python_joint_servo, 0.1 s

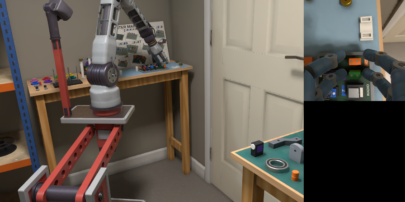R joints 20 16 117 -30 24 152, 831 -239 892, 34 -34 -88, -82 -57 -10, 27, tips 18 -22 146, 18 22 146, -18 21 146, -18 -21 147. Torso joints 263. Base. Camera -1072 -509 1272, 93 18 -32, 17 -98 -6
arm.servo_j([0.346, 0.275, 2.048, -0.527, 0.415, 2.654])
arm.gripper.move(0.027)
arm.move_thumb(0.018, -0.022, 0.146)
arm.move_index(0.018, 0.022, 0.146)
arm.move_middle(-0.018, 0.021, 0.146)
arm.move_ring(-0.018, -0.021, 0.147)
torso.move(0.263)
base.move(0.000, 0.000, 0.000)

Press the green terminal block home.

arm.move_thumb(0.018, -0.021, 0.146)
arm.move_index(0.018, 0.022, 0.147)
arm.move_middle(-0.018, 0.020, 0.146)
